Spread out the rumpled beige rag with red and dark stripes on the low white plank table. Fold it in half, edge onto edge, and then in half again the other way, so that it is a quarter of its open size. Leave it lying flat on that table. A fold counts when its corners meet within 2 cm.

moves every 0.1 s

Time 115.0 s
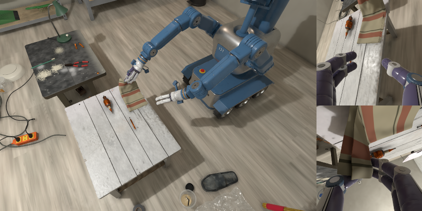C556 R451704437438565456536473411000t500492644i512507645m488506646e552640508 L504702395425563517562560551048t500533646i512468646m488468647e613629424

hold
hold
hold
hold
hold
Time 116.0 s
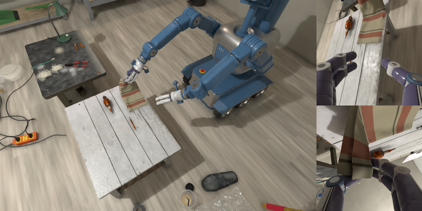C556 R452704436438565456538475411000t500492644i512507645m488506646e553640508 L504702395425563517562560551048t500533646i512468646m488468647e613629424

R515490476510490507500
R515492476510489507500
R514498477510488506500
R514504479511487507500
R512510481511487507500
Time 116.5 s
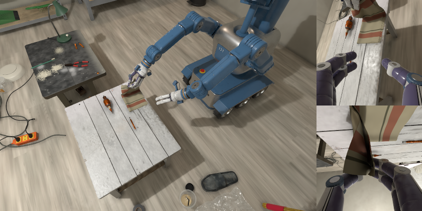C556 R458702423439566456557497418000t500492644i512507645m488506646e556644501 L504702395425563517562560551048t500533646i512468646m488468647e613629424

R512514481511487507500
R511517483511487506500
R512518484512487506500
R511518485511487507500
R511518486510488507500
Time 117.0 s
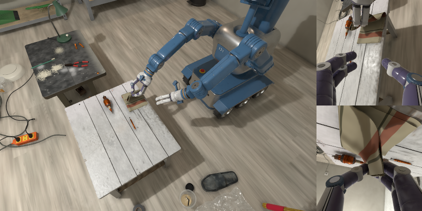C556 R463710415442569457572518433000t500492644i512507645m488506646e556652495 L504702395425563517562560551048t500533646i512468646m488468647e613629424

R510520487510488506500
R509520488510489505500
R508517490508490505500
R508512493506492504500
R506506497504496503500
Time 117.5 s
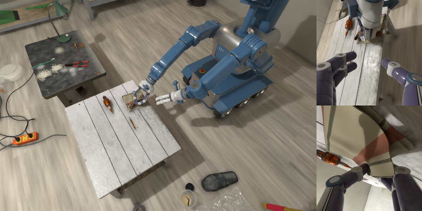C556 R467720407443570457581536453000t500492644i512507645m488506646e556660491 L504702395425563517562560551048t500533646i512468646m488468647e613629424

hold
R502499502500500500500
hold
hold
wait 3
R502498502
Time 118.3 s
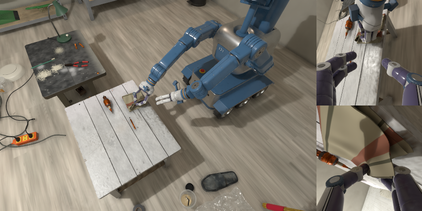C556 R467721407443571458581538455000t500492644i512507645m488506646e555662490 L504702395425563517562560551048t500533646i512468646m488468647e613629424

hold
hold
hold
R504500501500499500500
R505501500499498500500t500500501i500501500m500501500
Rt500496501i500505501m500505501
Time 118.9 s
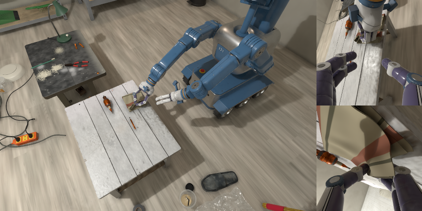C556 R467721406444571457581538456000t500492644i512507645m488507646e555662490 L504702395425563517562560551048t500533646i512468646m488468647e613629424

R503500502498500500500t500492501i500508501m500509501
R502499502498500500500t500490501i500509501m500510501
R502499502498500500500t500493501m500507501
R502498502498500500500t500493500i500507500m500507500
R503498501497500499500t500494500i500506500m500506500
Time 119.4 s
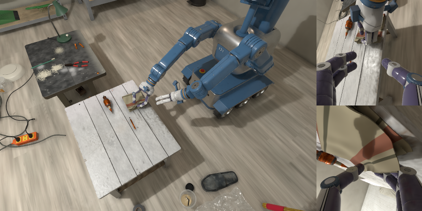C556 R467721406444569455582536455017t500482645i512516646m488517647e555661491 L504702395425563517562560551048t500533646i512468646m488468647e613629424

R504498500497500499500t500494500i500506500m500506500
R504497499t500495500i500506500m500506500
R505497498498500500500t500496500i500505500m500505500
R505498498497500500500t500495500i500506500m500505500
R505498498497500499500t500495500m500504500
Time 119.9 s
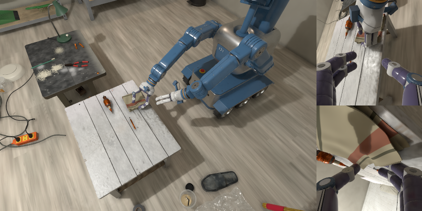C556 R468721404445568452582533453034t500474645i512525646m488525647e556661491 L504702395425563517562560551048t500533646i512468646m488468647e613629424

R505498497498500499500t500494500i500505500m500505500
R506498497498500499500i500504500m500505500
R506498497498500500500t500495500i500505500m500506500
R506498497498500500500t500496500i500505500
R506496498498500499500
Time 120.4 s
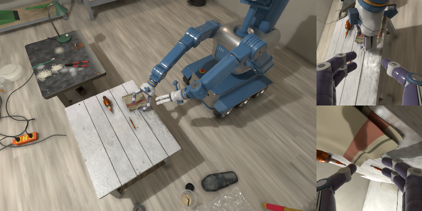C556 R469720401445567449582531452049t500466645i512532646m488533647e556662490 L504702395425563517562560551048t500533646i512468646m488468647e613629424

R506490503497501498500i500502500
R507483508497501496500
R508479511497502495500
R509478513498502495500
R509477519498503494500
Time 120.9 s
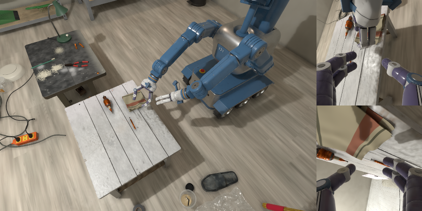C556 R472713404448568448582523448052t500465645i512534646m488534647e559653492 L504702395425563517562560551048t500533646i512468646m488468647e613629424

R508476525499504493500
R507476533501504493500
R507476539503504493500
R506476543502505494500
R505478542502505495500
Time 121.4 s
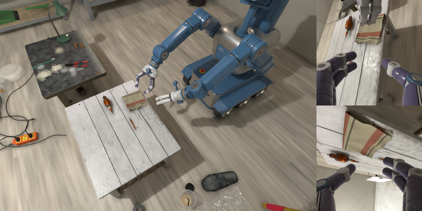C556 R475702419452573452580515442052t500465645i512534646m488534647e565636500 L504702395425563517562560551048t500533646i512468646m488468647e613629424

R505483535501504496500
R504486529500504497500
R503492517
hold
hold
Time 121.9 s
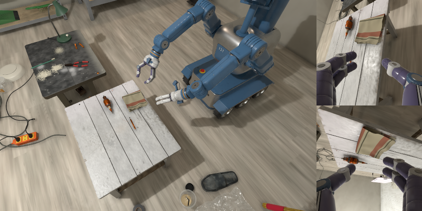C556 R476695433453576455577511438052t500465645i512534646m488534647e568628507 L504702395425563517562560551048t500533646i512468646m488468647e613629424

hold
hold
hold
hold
hold
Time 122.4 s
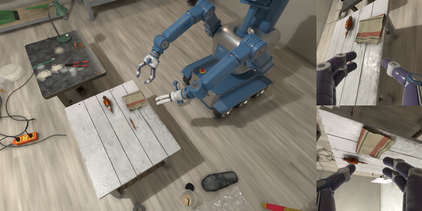C556 R476695433453576455577511438052t500465645i512534646m488534647e568628507 L504702395425563517562560551048t500533646i512468646m488468647e613629424

hold
hold
hold
hold
hold
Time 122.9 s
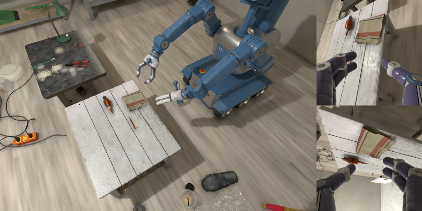C556 R476695433453576455577511438052t500465645i512534646m488534647e568628507 L504702395425563517562560551048t500533646i512468646m488468647e613629424

done
